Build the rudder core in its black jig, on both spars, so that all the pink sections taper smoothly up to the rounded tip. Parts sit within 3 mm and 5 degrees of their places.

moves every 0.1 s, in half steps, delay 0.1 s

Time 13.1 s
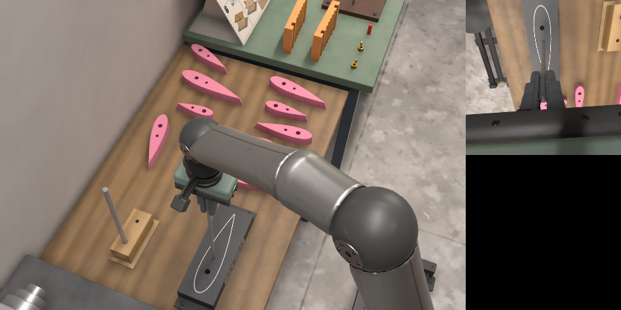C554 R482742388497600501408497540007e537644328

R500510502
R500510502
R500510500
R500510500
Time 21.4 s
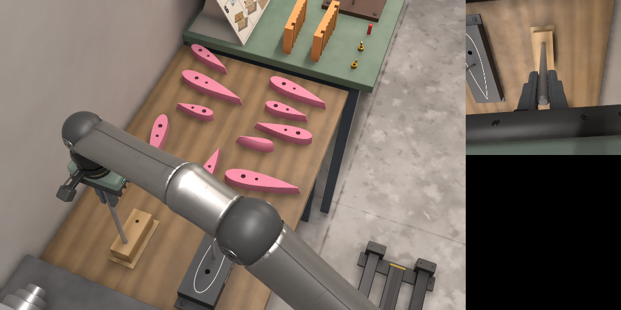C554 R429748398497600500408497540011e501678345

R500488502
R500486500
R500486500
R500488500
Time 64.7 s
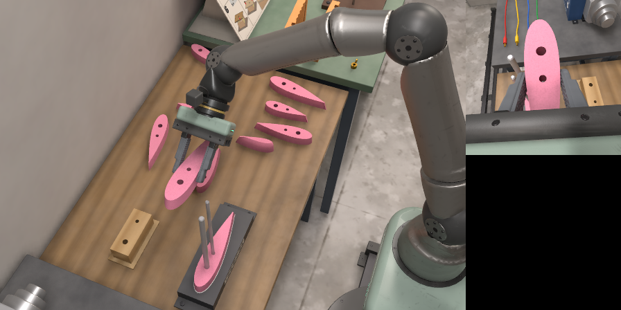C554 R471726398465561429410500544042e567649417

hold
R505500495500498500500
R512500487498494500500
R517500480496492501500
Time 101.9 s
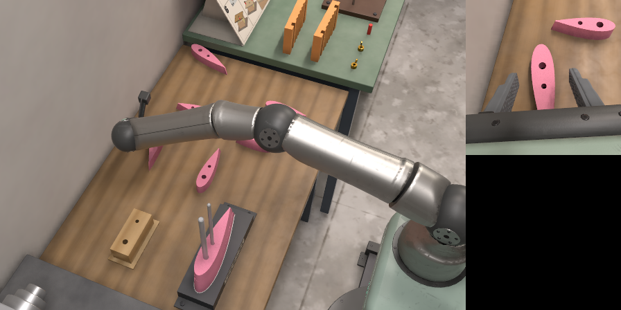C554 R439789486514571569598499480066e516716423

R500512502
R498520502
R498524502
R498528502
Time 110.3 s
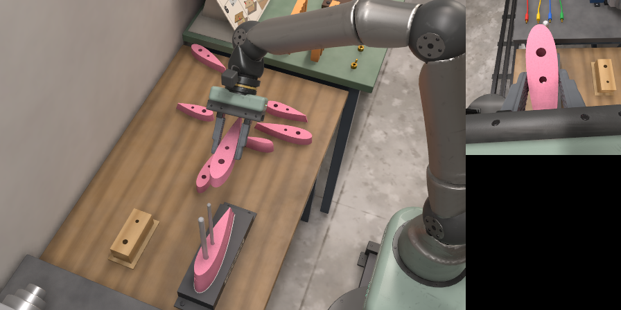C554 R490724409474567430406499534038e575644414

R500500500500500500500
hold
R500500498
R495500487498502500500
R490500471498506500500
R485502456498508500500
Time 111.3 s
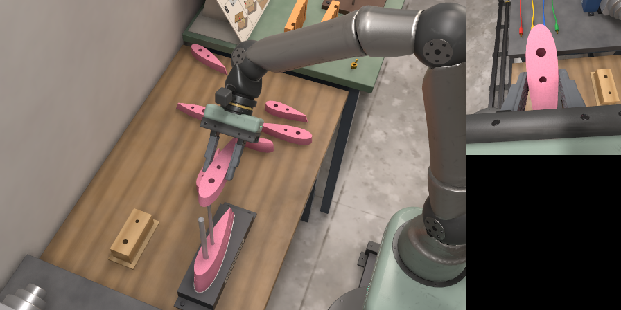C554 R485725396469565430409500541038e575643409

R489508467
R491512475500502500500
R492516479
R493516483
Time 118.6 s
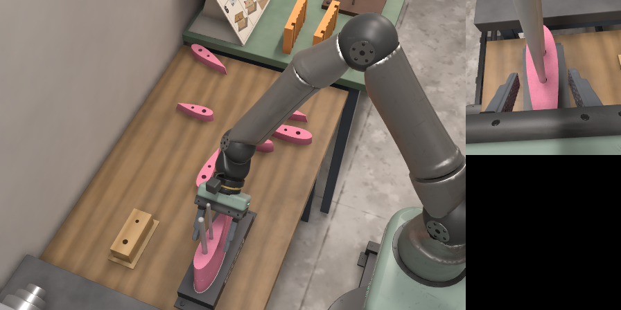C554 R481775385471571436409499541064e552662427

R508480519
R514470528
R515466534
R516466538500498500500
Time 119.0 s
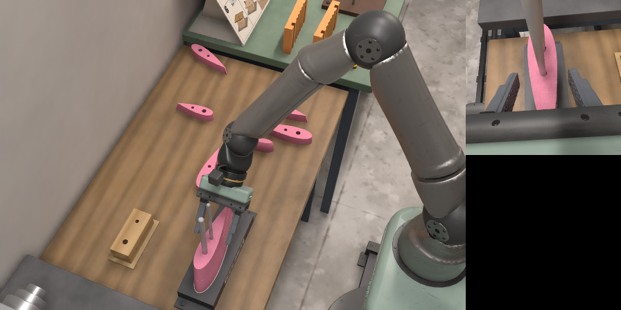C554 R483770390471571436409499541064e557658426

R518470541500496500500
R522482551500494498500
R526492558500490498500
R528498568502482500500
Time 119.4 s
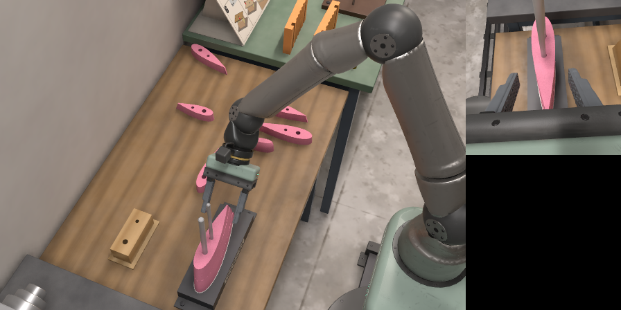C554 R487765400473571435407500537064e561656427

R530498571504476499503
R530498568504472499500
R528498560504470499495
R527500556504468499500
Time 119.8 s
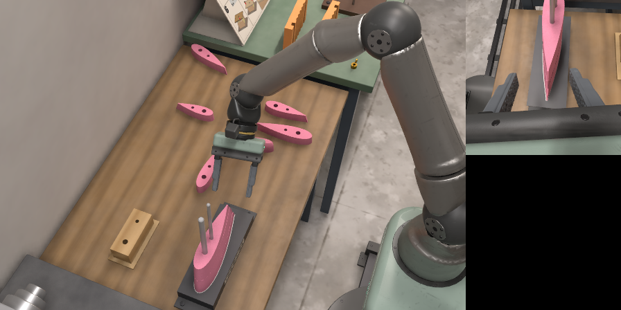C554 R494764416486573433402499519067e561659431

R527500552504468499500
R524500548504470499500
R521498547504470499500
R521498547504470499500
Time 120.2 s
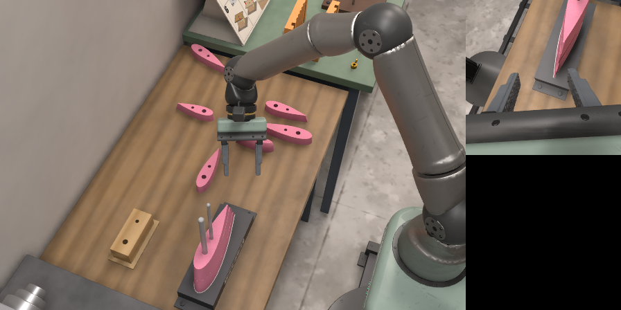C554 R501764427502575433400499495062e559663435

R521500547504470499500
R523502546502470500503
R523502546502470500500
R526502548502470502495e498520519
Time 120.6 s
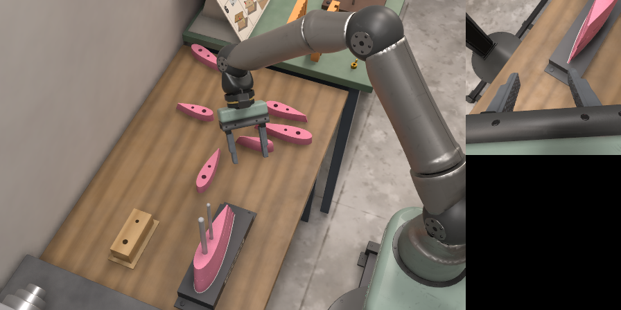C554 R506764438517576437404499472065e556667438

R526500550500470500494
R527502554500470498500
R525506552500470498500
R524510550498470498500
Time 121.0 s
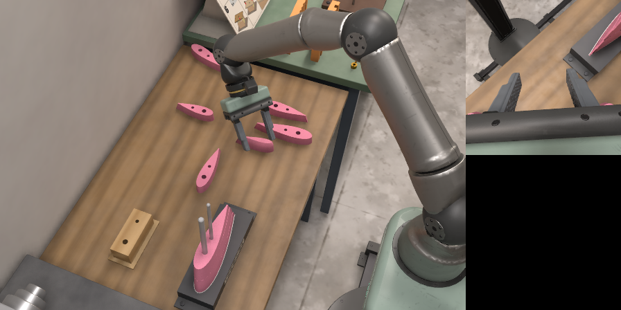C554 R512764450532576443413499451059e555672442

R524512550498470498500
R524516548497470496500
R525518546497470496503
R525522546497468496500
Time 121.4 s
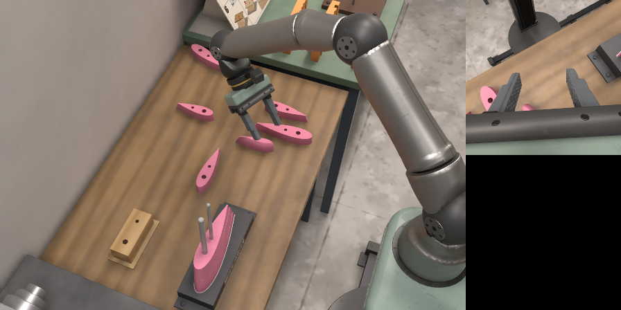C554 R518767462545574450427499432059e553679446

R523524546497468496500
R524528548497470496500
R526532550499472496497
R526534550499472496500
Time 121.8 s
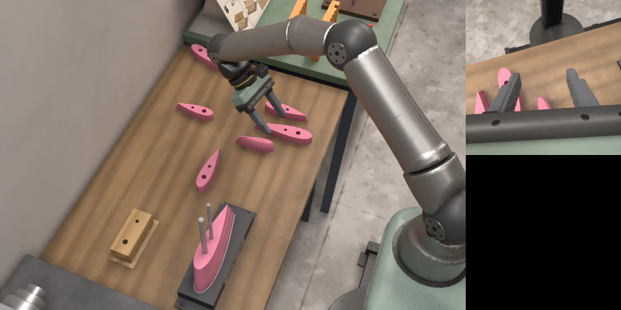C554 R524773473558572461445499417062e550686449

R524536548500474498500
R522536540500480500500e502526518
R519534533500486500500
R515534526500490500500
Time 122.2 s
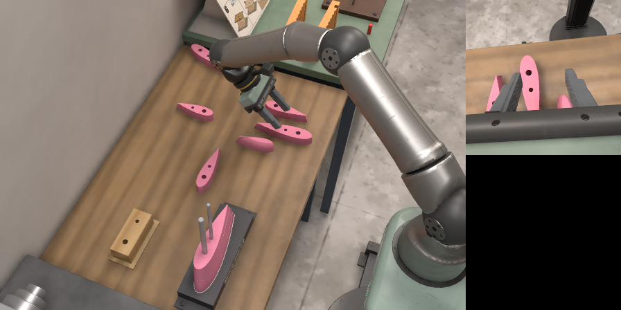C554 R529781483564571471460499408056e550692452

R510534520502492500500
R507528517502494500503
R506522511500496500500
R503512505500498500496
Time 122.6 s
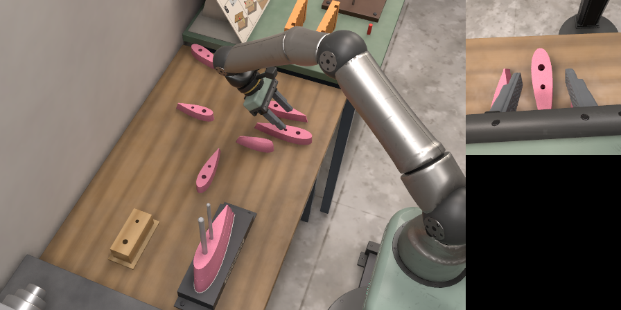C554 R531787487566571474465499406058e549695454

hold
hold
hold
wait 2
R502506500500500500503
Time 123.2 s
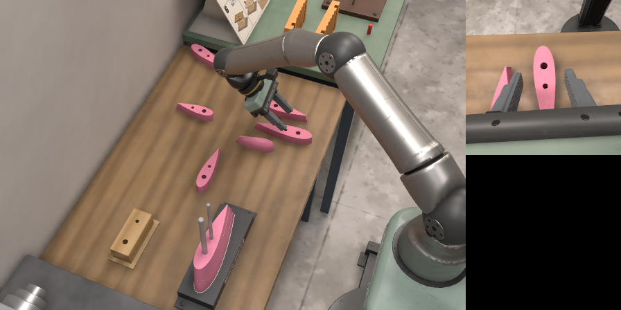C554 R531788488566571475465499406054e549696454

R502514500
R502520500500500500495
R504524497
R504528497
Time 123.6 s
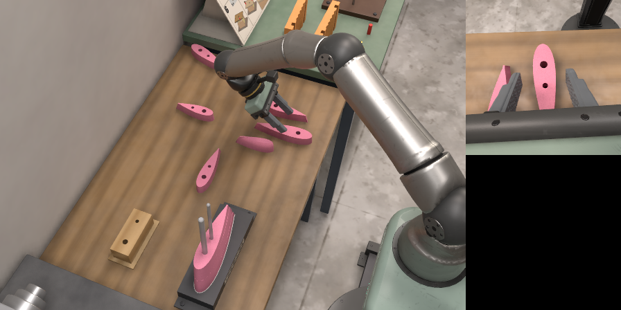C554 R532792488566571475465499406052e548698455

R502532500
R502532500
R502530500
R502526500
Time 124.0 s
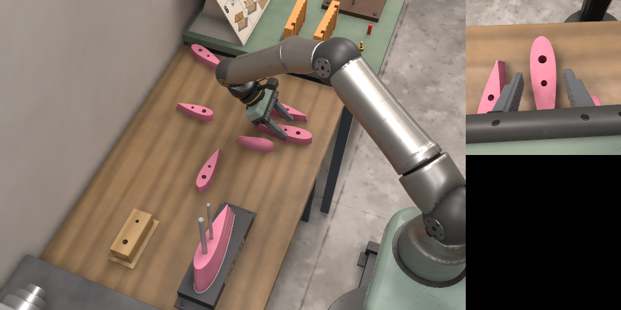C554 R532798488566570475465499406052e547701455

R502522500500500500503
R500516500
R498510500
R500506500
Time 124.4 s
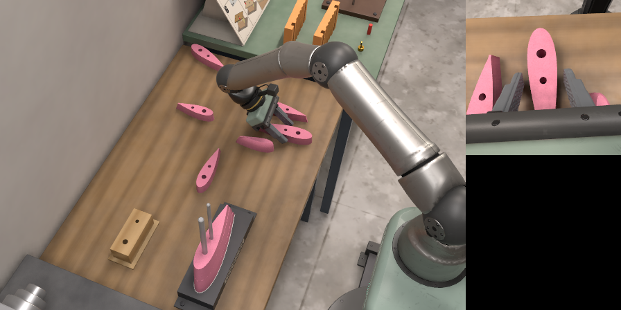C554 R532803487567570475465499406052e546705456

R500502500500500500503
R500500500500500500503
R500500500500500500495
hold
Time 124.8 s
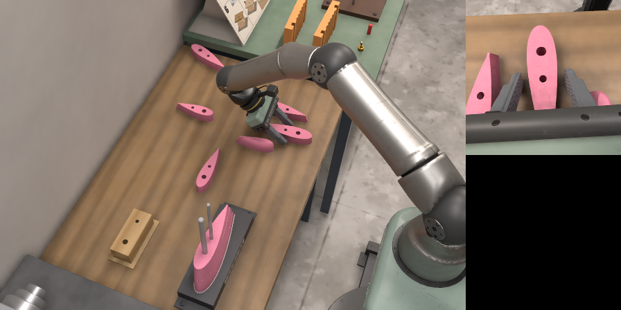C554 R532804488567570475465499406055e546705456

hold
R500500498500500500460
R500500498500500500460
R500500500500500500490
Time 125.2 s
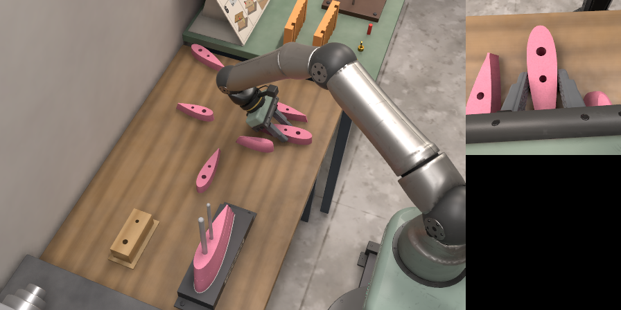C554 R532804487567570475465499406036e546705456

R500500500500500500490
R500500500500500500490
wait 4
R500486500
R500470500
R500460500
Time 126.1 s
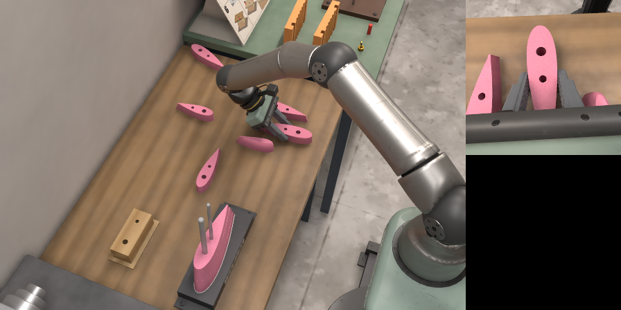C554 R532800487566570475465500406036e547703456

R500456500
R500450500
R500446498500502500500e516466497
R494440491500508502500
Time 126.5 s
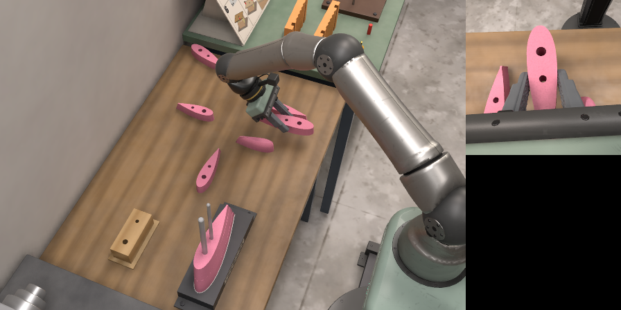C554 R532789487566571475465500406036e549695454

R490434482500514502500
R484428471500520502500
R480426463500528502500
R480432459500530502500
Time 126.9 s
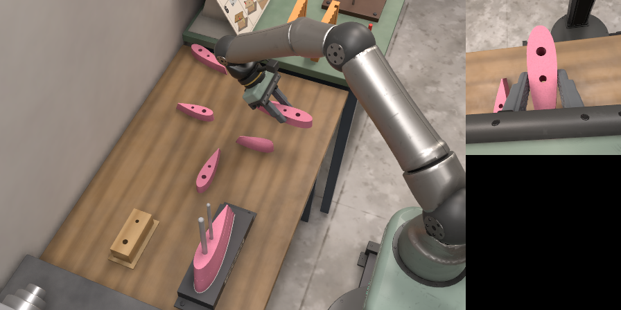C554 R529774481560572466451500413036e552685451

R477438458500530502500
R477444456500532502500
R477448458501532504500
R477450458500532502500
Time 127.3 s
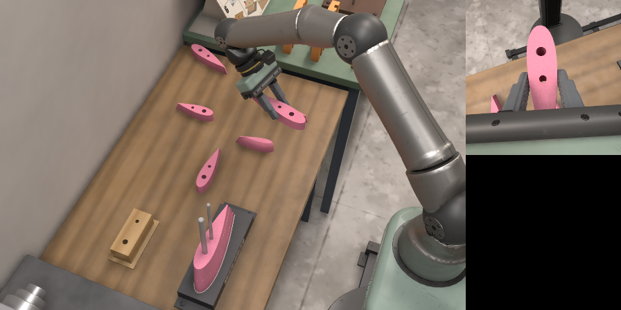C554 R524761471549574454432499427036e556677446

R479450455500532500500
R477452458500530500500
R478454460500530500500
R478456462498532500500
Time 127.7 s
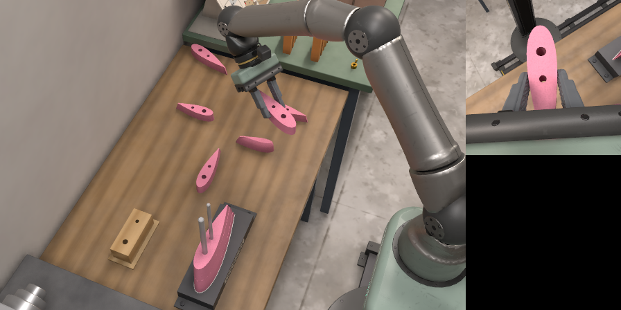C554 R519750461536574444416500445036e559669442

R479456465498532500500
R479456465498532498500e522476486
R477458464498530498500
R479462463498530500500
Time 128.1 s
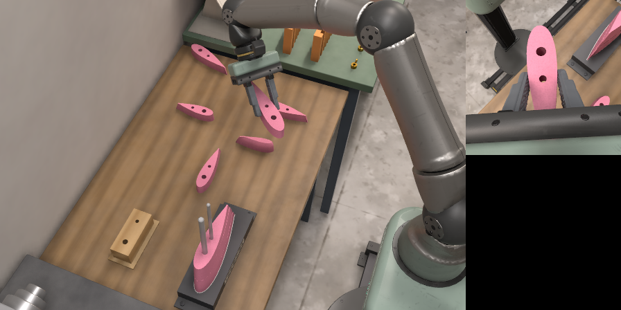C554 R513740452522573436406500467036e563663438

R479464463498532500500
R478464462498532498500
R475466458498530498500
R475468454496530501500
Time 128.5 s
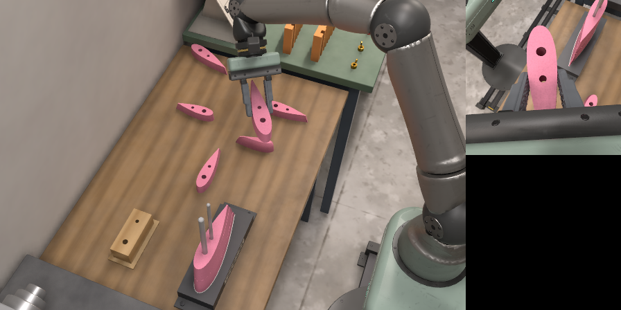C554 R508733443507572431400500491036e567656431

R474472452496530501500
R473478446496530501500
R470482439498528500500
R471486436498524500500
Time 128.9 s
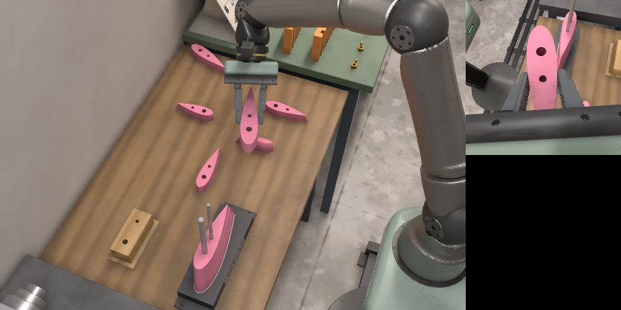C554 R501727430490571430401500514036e571650423

R472490438496522501500
R472492440496520501500
R474494440496516503500
R474496440496514503500
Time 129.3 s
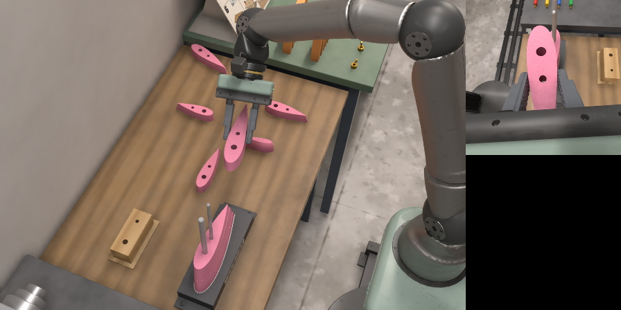C554 R495726417479569431404500528036e573645415

R474496440496514501500
R473498438498512500500
R472498438498512500500
R472498440498510500500
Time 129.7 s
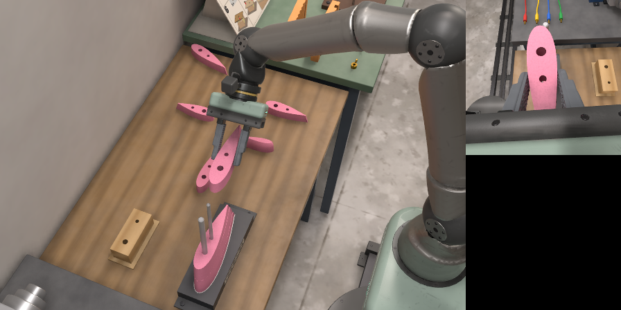C554 R488725403472567432407500538036e574643409

R475498446498506502500
R479500455
R485502466500502500500
R489506474
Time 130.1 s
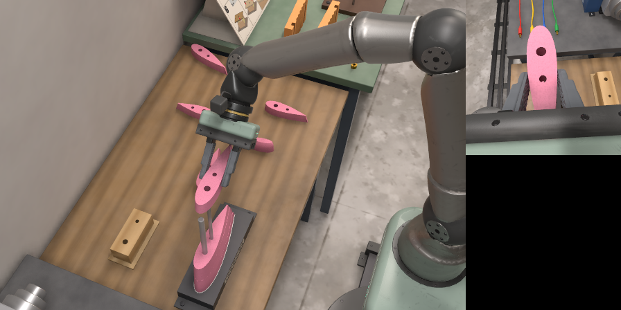C554 R484725393470567432408500540036e574642406

R491510477
R492514481
R492516481
R495516483
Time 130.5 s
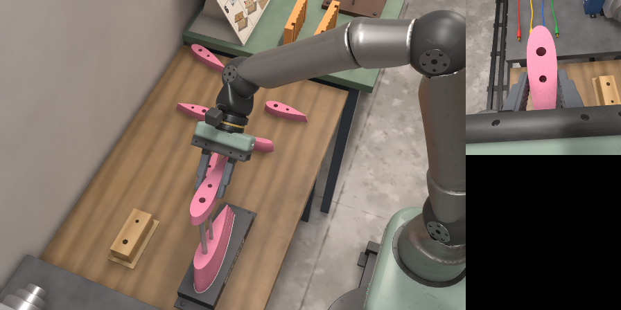C554 R482728388469567432409500541036e572643405

R495516485
R496508493
R498502498
hold
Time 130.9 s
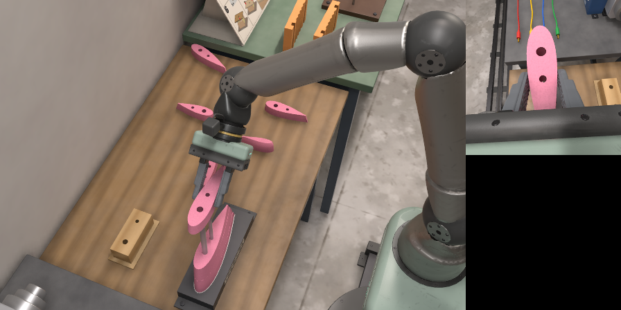C554 R481730386469567432409500541036e571643405

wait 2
R500502500
R500504500
R500506500
R502508500502500500500
R500510500504500499500
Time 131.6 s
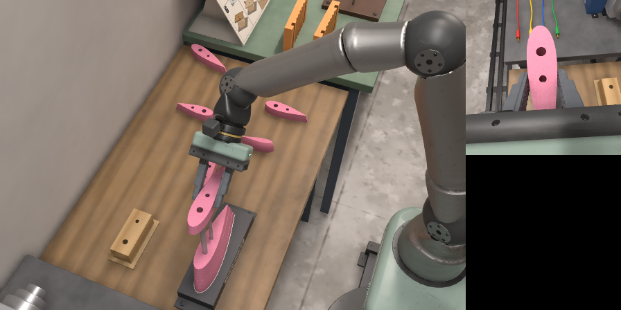C554 R481731386469567432409500541036e571643406

R500510500505500497500
R500510498505500497500
R502510498504500499500
R502512500502500500500
